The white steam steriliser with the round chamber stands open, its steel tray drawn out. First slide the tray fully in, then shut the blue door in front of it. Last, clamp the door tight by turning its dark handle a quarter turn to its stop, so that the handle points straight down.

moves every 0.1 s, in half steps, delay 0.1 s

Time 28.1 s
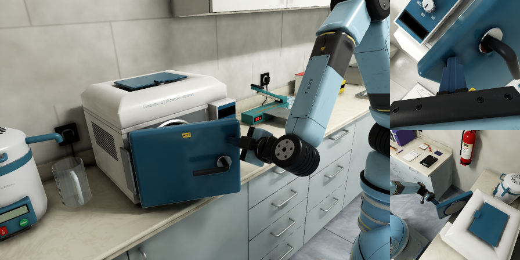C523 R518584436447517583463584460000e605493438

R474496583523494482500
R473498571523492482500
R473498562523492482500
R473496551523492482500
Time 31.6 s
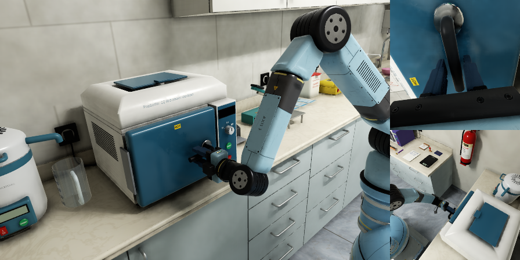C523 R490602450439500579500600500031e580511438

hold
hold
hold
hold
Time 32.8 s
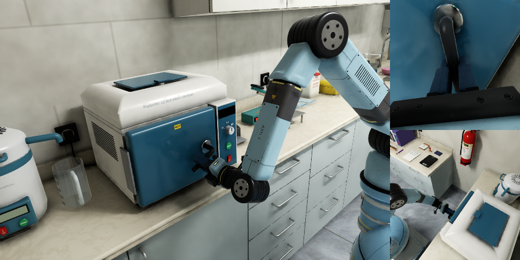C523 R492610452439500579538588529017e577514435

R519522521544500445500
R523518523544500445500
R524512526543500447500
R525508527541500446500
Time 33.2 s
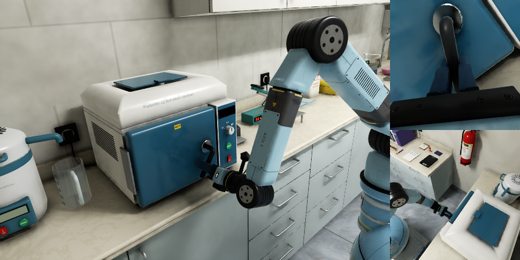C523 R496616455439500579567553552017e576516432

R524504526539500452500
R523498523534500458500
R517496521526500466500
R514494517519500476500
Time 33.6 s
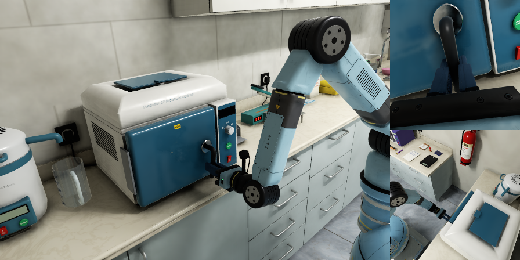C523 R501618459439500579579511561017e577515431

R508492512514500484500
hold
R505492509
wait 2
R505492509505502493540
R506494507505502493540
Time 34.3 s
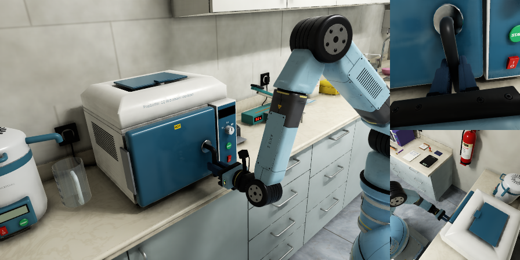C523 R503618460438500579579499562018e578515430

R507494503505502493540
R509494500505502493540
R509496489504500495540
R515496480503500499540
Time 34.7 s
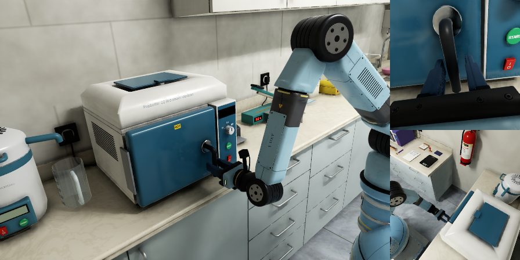C523 R504618460439500579579496561041e578514430

R526494466501500498540
R536492453501500498540
R546486441
R548482436
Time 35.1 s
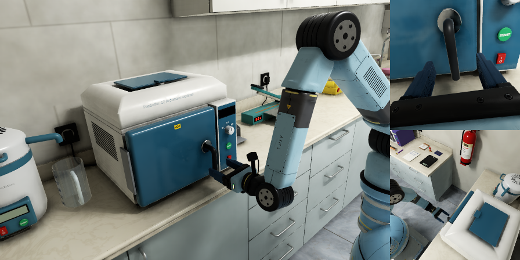C523 R510617452439500579579494561077e580513427

R546478440
R538476449
R527478464
R519484476
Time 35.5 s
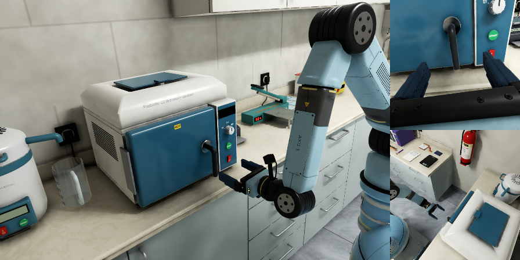C523 R519613440439500579579494561094e586510421

R509490489
hold
hold
hold
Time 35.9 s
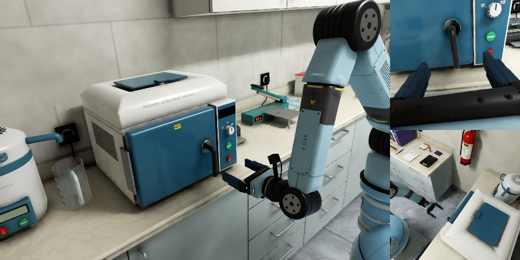C523 R521612438439500579579494561094e588509420

hold
hold
hold
hold
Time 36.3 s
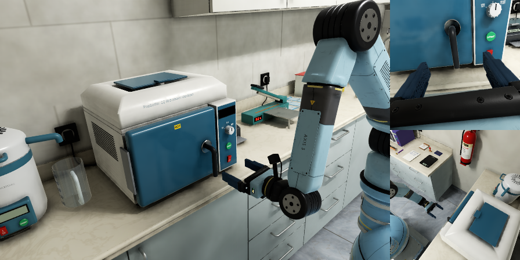C523 R521612438439500579579494561094e588509420

hold
hold
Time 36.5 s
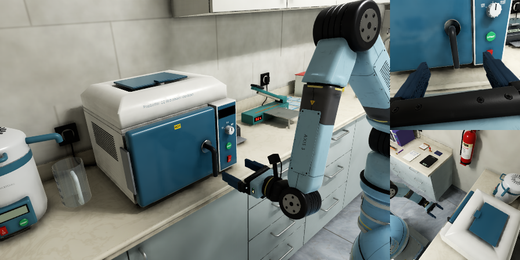C523 R521612438439500579579494561094e588509420

hold
hold
hold
hold
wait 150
done
